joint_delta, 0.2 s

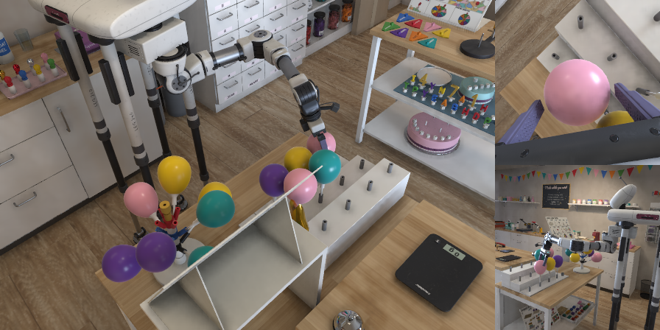R joints -69 95 89 104 102 88 93, 757 197 986, 18 22 -96, 79 -61 1, 110. Torso joints 688. Base. Camera 1327 -838 2004, -48 53 -70, 77 63 -5

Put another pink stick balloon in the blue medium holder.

R501481512493521491504500 T499 B500500500
